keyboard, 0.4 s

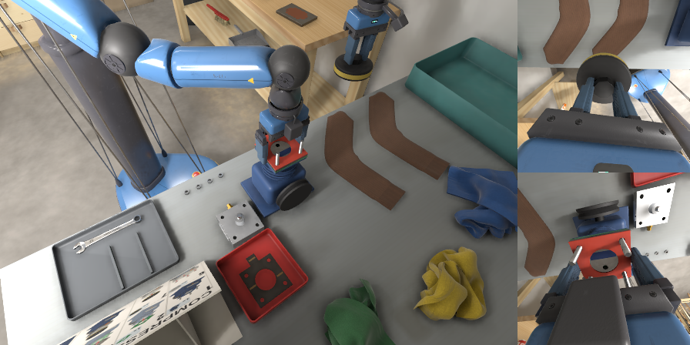R 53 550 452, 0 100 1, -85 0 -53, 94. L 264 482 717, 0 100 0, -93 0 -37, 36. Base. Camera 1589, 0 82 57, 100 0 0

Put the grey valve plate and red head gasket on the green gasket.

R> r31 s1 L> x36
